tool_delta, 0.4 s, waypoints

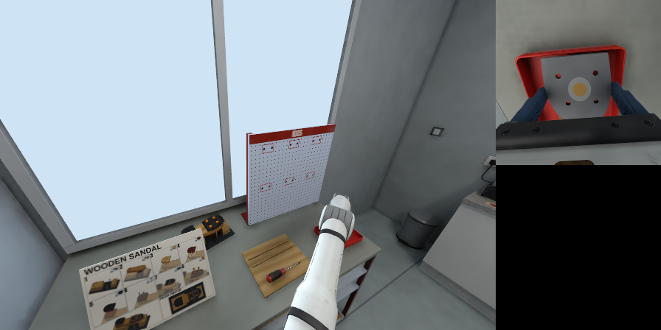R 495 776 725, 4 100 6, -38 -4 92, 96. Base. Camera 843, 0 43 90, 100 0 0

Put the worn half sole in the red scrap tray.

R496500499500500500490
